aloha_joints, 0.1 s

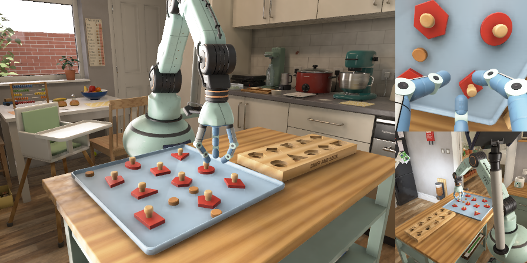R joints 19 30 92 3 51 -100, 495 -168 964, 0 0 -100, 18 98 0, 32, tips 0 -24 147, 21 12 147, -20 12 146. Torso joints 280. Base. Camera 1022 -637 1224, -76 59 -26, 61 79 0
[0.323, 0.516, 1.609, 0.058, 0.898, -1.744, 0.23, 0.000, -0.024, 0.147, 0.021, 0.012, 0.147, -0.020, 0.012, 0.146, 0.280, 0.000, 0.000, 0.000]

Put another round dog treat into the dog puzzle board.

[0.400, 0.567, 1.530, 0.062, 0.926, -1.820, 0.22, 0.000, -0.023, 0.147, 0.021, 0.013, 0.147, -0.020, 0.012, 0.146, 0.280, 0.000, 0.000, 0.000]
